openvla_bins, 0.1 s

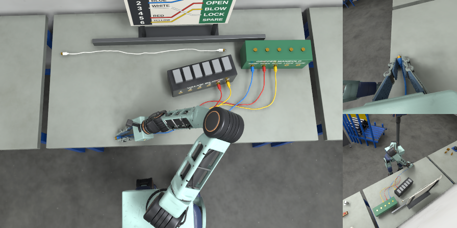R -229 103 1335, -71 27 65, -18 -96 20, 14. Base. Camera 1352, 0 -20 -98

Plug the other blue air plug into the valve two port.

129 126 124 128 128 129 0 128 128 128
